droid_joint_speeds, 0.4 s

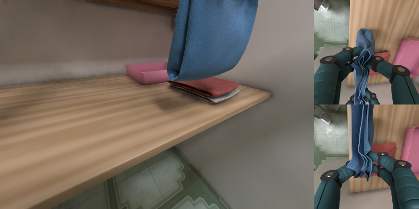R joints 121 79 -66 112 115 -86 25, 461 -157 1057, 9 27 -96, 77 59 24, 2, tips 0 -12 146, 12 7 145, -12 7 144. L joints 152 34 -87 99 -63 90 131, 388 -58 1067, 21 12 -97, 77 59 24, 0, tips 0 4 142, 12 -13 147, -12 -13 147. Torso joints 399. Base. Head 2 28. Camera 189 3 953, 88 3 -47, 3 -100 0

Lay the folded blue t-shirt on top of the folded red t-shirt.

[-0.09, 0.09, -0.02, -0.27, 0.01, -0.10, -0.42, 1.00, 0.000, 0.000, 0.000, 0.000, 0.000, 0.000, 0.000, 0.000, 0.000, -0.05, -0.31, -0.02, -0.51, -0.03, 0.03, -0.15, 1.00, 0.000, 0.000, 0.000, 0.000, 0.000, 0.000, 0.000, 0.000, 0.000, 0.000, 0.000, 0.000, 0.000, 0.00, 0.00]
